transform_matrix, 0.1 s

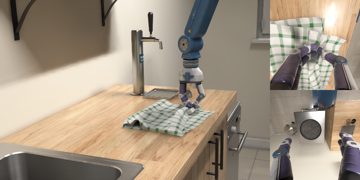R 532 -233 1334, 0 0 -100, 0 100 0, 126, tips 0 -75 146, 12 74 147, -12 74 147. L 459 362 941, 0 0 -100, -100 7 0, 0, tips 0 14 144, 12 -1 145, -12 -1 146. Camera 76 1709 1340, 40 -88 -23, -91 -41 -4
right matrix: -1.000 -0.003 -0.003 0.532 -0.003 1.000 0.000 -0.233 0.003 0.000 -1.000 1.334; gripper: 0.126; thumb: 0.000 -0.075 0.146; index: 0.012 0.074 0.147; middle: -0.012 0.074 0.147
left matrix: -0.072 -0.997 -0.001 0.459 -0.997 0.072 -0.003 0.362 0.003 0.001 -1.000 0.941; gripper: 0.000; thumb: 0.000 0.014 0.144; index: 0.012 -0.001 0.145; middle: -0.012 -0.001 0.146

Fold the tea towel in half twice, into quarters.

right matrix: -1.000 -0.003 -0.003 0.532 -0.003 1.000 0.000 -0.234 0.003 0.000 -1.000 1.334
left matrix: -0.071 -0.998 -0.001 0.453 -0.998 0.071 -0.002 0.361 0.002 0.001 -1.000 0.934; gripper: 0.001; thumb: 0.000 -0.007 0.134; index: 0.012 0.014 0.137; middle: -0.012 0.016 0.136
